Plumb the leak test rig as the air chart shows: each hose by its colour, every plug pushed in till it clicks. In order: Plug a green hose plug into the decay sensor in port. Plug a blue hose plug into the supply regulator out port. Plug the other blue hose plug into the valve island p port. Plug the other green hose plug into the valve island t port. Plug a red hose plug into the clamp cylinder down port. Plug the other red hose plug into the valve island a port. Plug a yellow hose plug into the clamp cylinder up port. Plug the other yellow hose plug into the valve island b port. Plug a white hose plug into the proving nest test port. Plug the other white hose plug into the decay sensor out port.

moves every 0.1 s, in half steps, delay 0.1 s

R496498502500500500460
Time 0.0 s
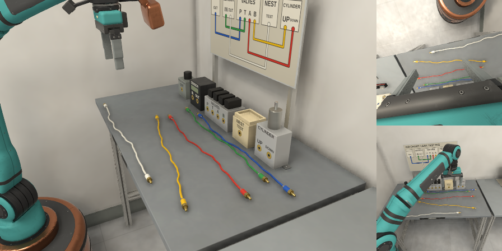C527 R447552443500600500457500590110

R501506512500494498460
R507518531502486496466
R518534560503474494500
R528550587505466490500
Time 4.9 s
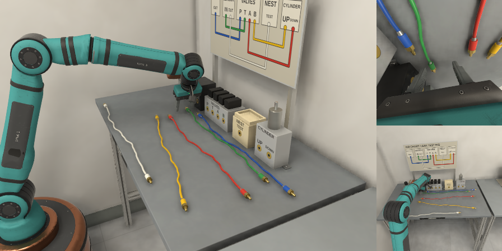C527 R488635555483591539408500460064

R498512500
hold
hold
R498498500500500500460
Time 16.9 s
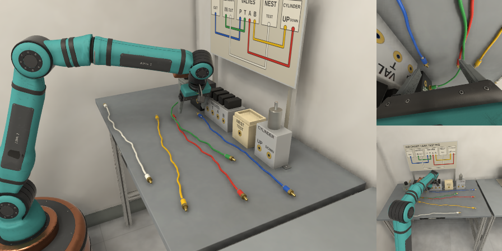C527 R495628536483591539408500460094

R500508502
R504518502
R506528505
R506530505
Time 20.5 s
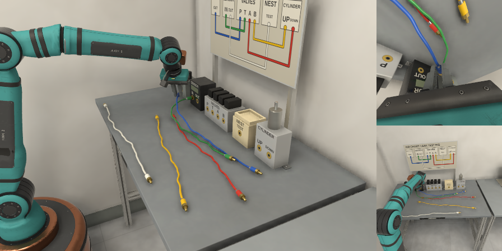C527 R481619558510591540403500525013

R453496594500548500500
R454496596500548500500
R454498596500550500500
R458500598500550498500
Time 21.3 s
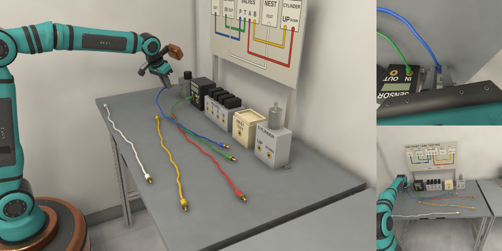C527 R469621588529592527430500572013

R531548555500548500500
R536544540502544500500
R531530529502538500500
R521516516
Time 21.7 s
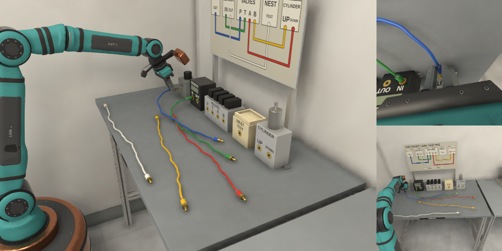C527 R473629598534592519451500587013

hold
hold
R500496498500502500500
hold
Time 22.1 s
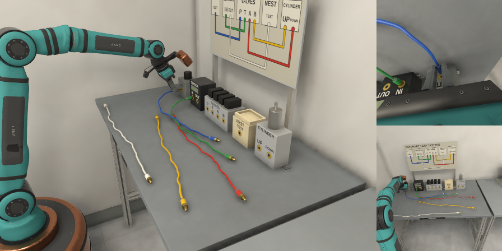C527 R475630599536592517458500591013

hold
hold
hold
hold
hold
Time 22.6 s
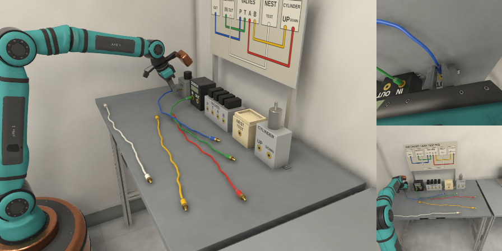C527 R475630599536592517458500591013

hold
R498498496
hold
hold
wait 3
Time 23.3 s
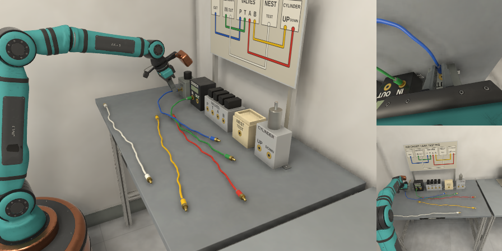C527 R475630599536592517458500591013

hold
hold
R500496500500502498500
R500496502500504496500
R502496502502504496500
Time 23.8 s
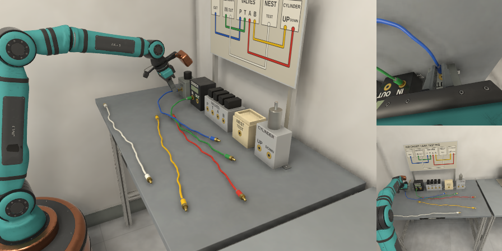C527 R475630599536592517459500591013

R504496502502504496500
R510496503
R512496505
R514496505
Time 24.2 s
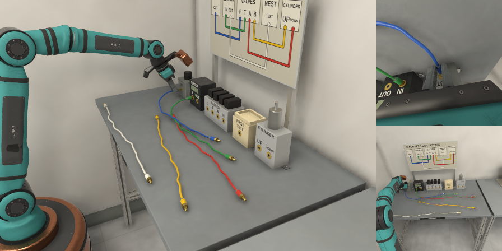C527 R476630600538591517461500592013

R514496505
R516496506
R516498506500500498500
R518498506
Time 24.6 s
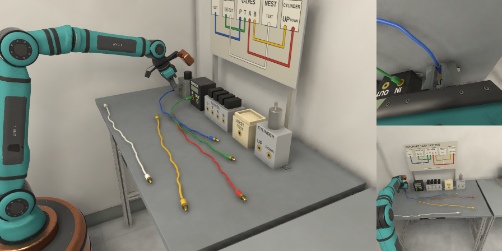C527 R478630601538591516461500592013

R519498508
R523498508
R519498508
hold
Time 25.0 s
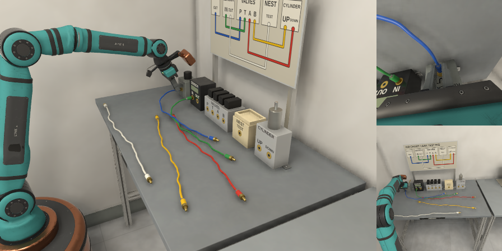C527 R479630601537592515461500592014

R512498505
R508498503
R504498500
hold
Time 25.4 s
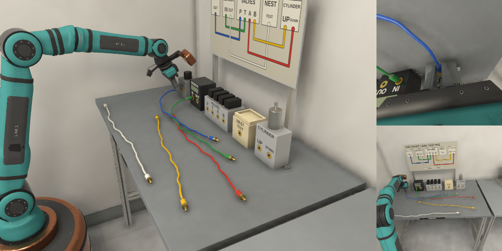C527 R479630601536592515461500592013

R502498500
hold
hold
hold
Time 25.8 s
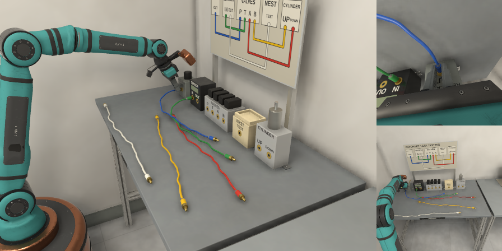C527 R480630602538591516461500592013

hold
R504498500
R508498503
R512500503
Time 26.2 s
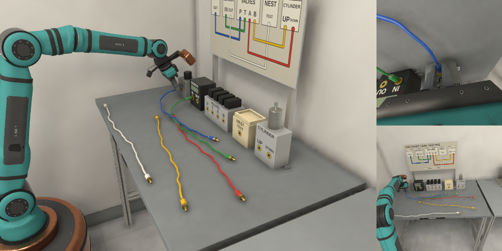C527 R480630602538591516461500592013

R514500505
R514502505
hold
R504500502
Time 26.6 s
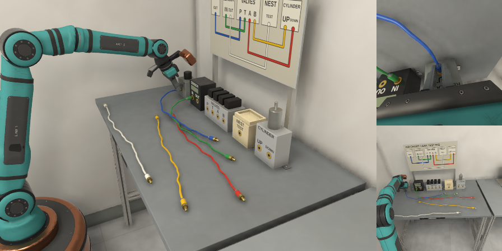C527 R480630602538591516461500592013

R500500500
R496500498
hold
hold
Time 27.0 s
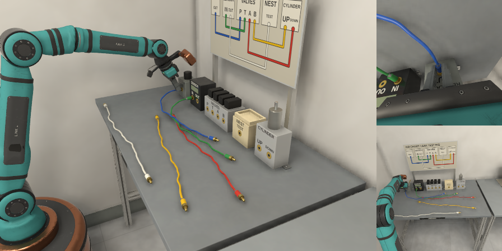C527 R480630602538591516461500592013

hold
R498500498
R498500498500500500519
hold
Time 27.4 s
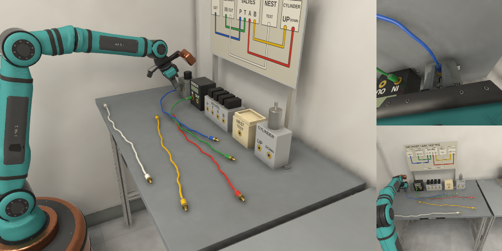C527 R480630602539591516461500592013

hold
hold
R498496498
R495478491
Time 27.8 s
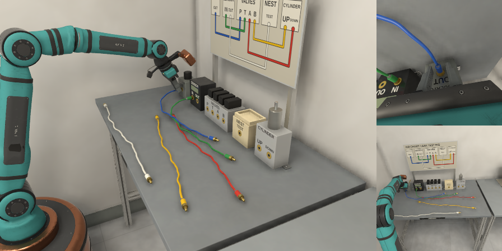C527 R480630602539591516461500592032

R492456479
R499442446500506500500
R509444408500516500504
R526460380500528500500
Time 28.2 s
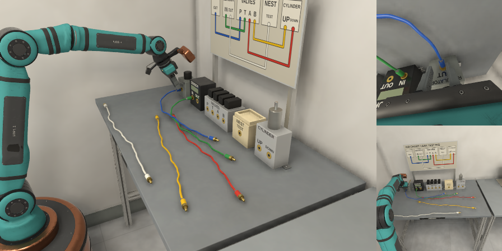C527 R480624597539591516462500592032

R535476365500536500500
R542490359500540500500
R544496358500542500500
R544498356500544500500
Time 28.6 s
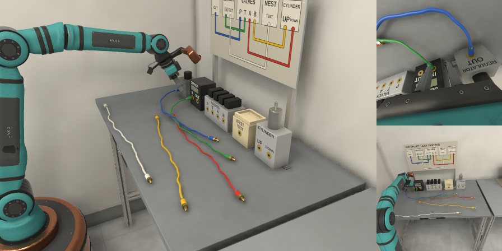C527 R485621576541591509480500598036

R546502356498544500500
R546502356498544500500
R546502356498544500500
R546500356498544500500
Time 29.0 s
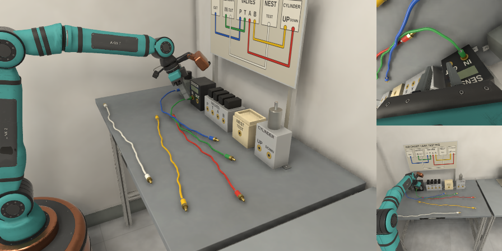C527 R493621554542591499504499600036

R546500356498544498500
R548500356498544498500
R546502356498544500500
R546504356498544500500
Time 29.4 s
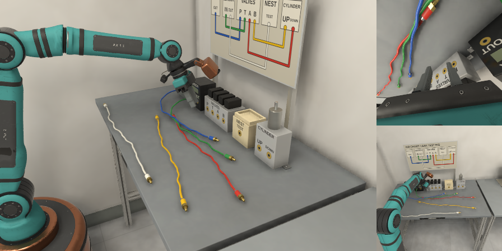C527 R501621531541591489528499596036

R546508356498544500500
R546514358498544500500
R546520360498544500500
R540526377498540500500
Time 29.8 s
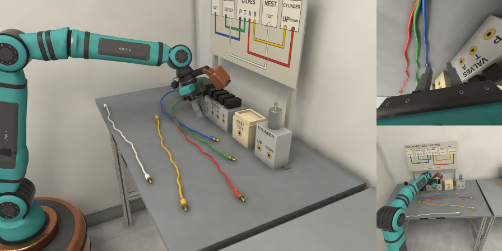C527 R508623508536591479551499586036

R532524401498536498500
R518516435498524498500
R509508467498514500500
hold
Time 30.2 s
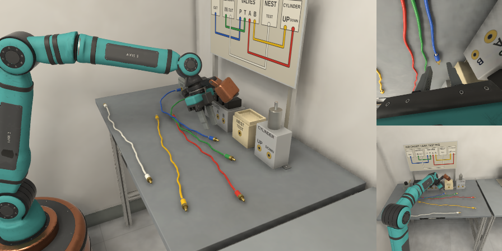C527 R513627493532591473565499576036

hold
hold
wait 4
R496498504
hold
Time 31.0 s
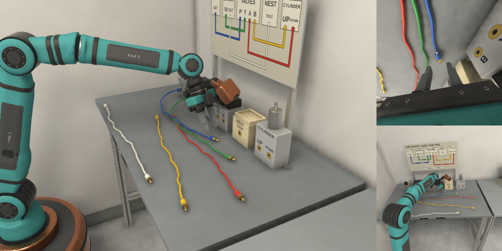C527 R514627491531591472566500575036

hold
hold
R498496502
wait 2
R498524502
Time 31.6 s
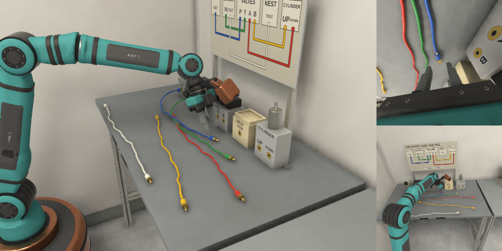C527 R514627492531591472566500575036

R498548502
R498562500
R500554500
R498534500
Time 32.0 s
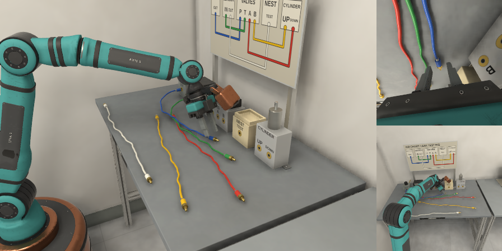C527 R514635492531591472566500575036

hold
hold
hold
R498498502500500500464
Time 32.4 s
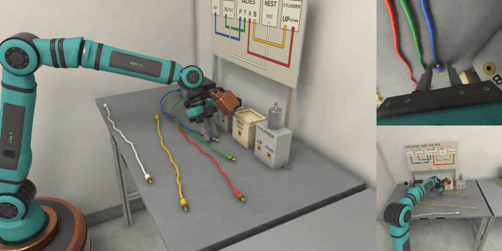C527 R514638492531591472566500575036

hold
hold
hold
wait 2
R496478500500490500500
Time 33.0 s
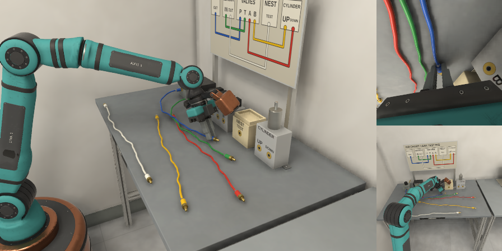C527 R514638492531591472567500575013

R492456499500480500500
R487428507500466500500
R480412522502458500500
R473418546502454500500
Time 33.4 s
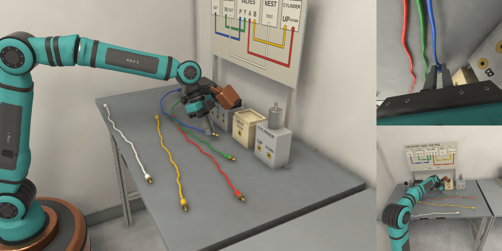C527 R513632492534591476557501582013

R467434567502452500500
R462460583502450500500
R461478591502450500500
R461490595502450502500
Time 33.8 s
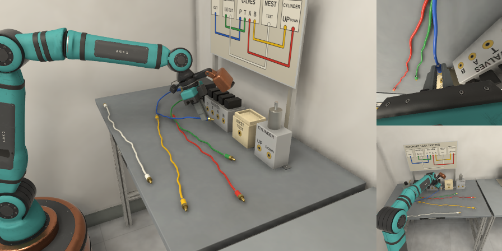C527 R508622503539591486533500594013

R460494597502450502500
R460496597500450502500
R462498597502450502500
R466500597502450502500
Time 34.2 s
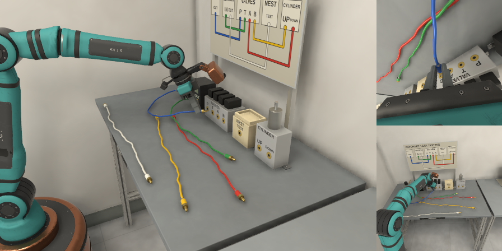C527 R502621518540592497506501600013

R473508594502450502500
R490526581502450502500
R509544567500452502500
R526546545500456502500
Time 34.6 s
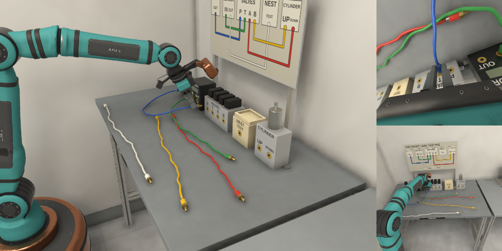C527 R499623532538592508478501598013

R530538525500464502500
R523522510502476500500
hold
hold
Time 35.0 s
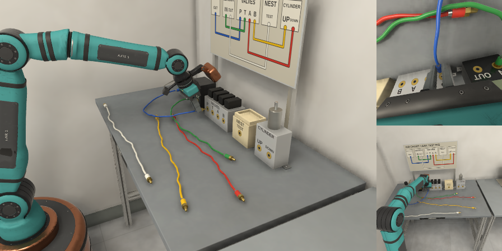C527 R503630537535592515460500592013

hold
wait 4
R500498502500498500500
R502498504
R506498505
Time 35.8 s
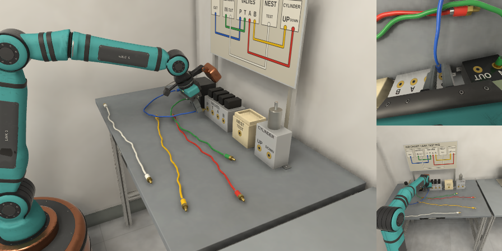C527 R504630537535592516458500591013

R510498505
R512498505
R511498507
R511496507
